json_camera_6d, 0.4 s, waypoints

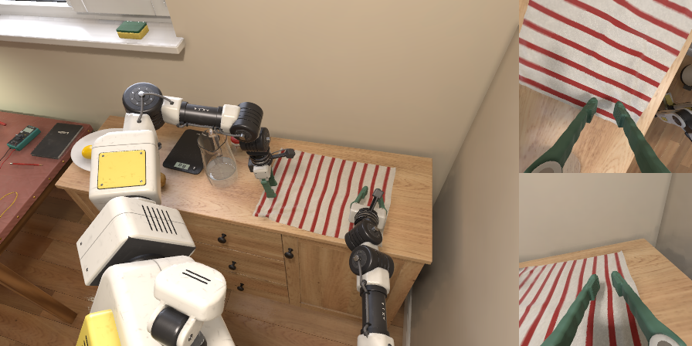R 365 66 1168, 35 -43 83, 94 19 -29, 25. L 41 53 1239, 22 61 76, -8 79 -61, 33. Camera 1038, -11 -63 -77
{"right": {"position": [0.365, 0.066, 1.168], "rotation": [0.035, -0.880, -0.474, 0.937, 0.194, -0.290], "gripper": 0.025}, "left": {"position": [0.041, 0.053, 1.239], "rotation": [0.972, -0.079, -0.222, -0.076, 0.788, -0.611], "gripper": 0.033}}

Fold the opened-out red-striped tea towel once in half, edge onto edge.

{"right": {"position": [0.269, 0.076, 1.158], "rotation": [-0.019, -0.880, -0.474, 0.974, 0.090, -0.207], "gripper": 0.029}, "left": {"position": [0.055, 0.015, 1.262], "rotation": [0.937, -0.337, -0.085, 0.222, 0.767, -0.602], "gripper": 0.035}}
